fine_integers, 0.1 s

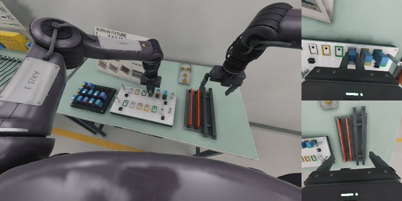R 463 -275 202, 0 0 -100, -17 -99 0, 110. L 540 32 69, 0 0 -100, -17 -99 0, 19. Base. Camera 127 3 604, 54 4 -84, 7 -100 0
46337,-27548,20197,-31259,2637,-15,11000,53953,3155,6919,-31262,2628,-21,1910,0,0,0

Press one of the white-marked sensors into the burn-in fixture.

46346,-27547,20185,-31267,2638,-17,11000,53967,3143,6942,-31254,2629,-14,3110,0,-1,0
